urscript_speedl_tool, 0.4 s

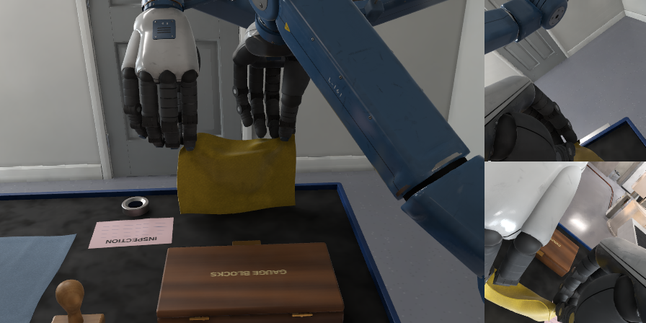R -100 313 759, 0 100 0, 8 0 -100, 0, tips 21 66 172, 30 79 177, 6 76 176, -18 75 173, -39 77 155. L 63 313 777, 0 100 0, 6 0 -100, 0, tips 21 -64 173, 30 -80 177, 6 -76 176, -18 -75 173, -39 -78 155. Camera 453, -1 43 90, 100 2 0

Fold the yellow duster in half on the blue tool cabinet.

speedl(in_tool([0.001, 0.108, 0.023, 0.00, 0.00, 0.00]), a=5) # right
rq_move(255) # right
set_thumb([0.000, 0.000, 0.000]) # right
set_index([0.000, 0.000, 0.000]) # right
set_middle([0.000, 0.000, 0.000]) # right
set_ring([0.000, 0.000, 0.000]) # right
set_little([0.000, 0.000, 0.000]) # right
speedl(in_tool([0.001, 0.109, 0.024, 0.00, 0.00, 0.00]), a=5) # left
rq_move(255) # left
set_thumb([0.000, 0.000, 0.000]) # left
set_index([0.000, 0.000, 0.000]) # left
set_middle([0.000, 0.000, 0.000]) # left
set_ring([0.000, 0.000, 0.000]) # left
set_little([0.000, 0.000, 0.000]) # left
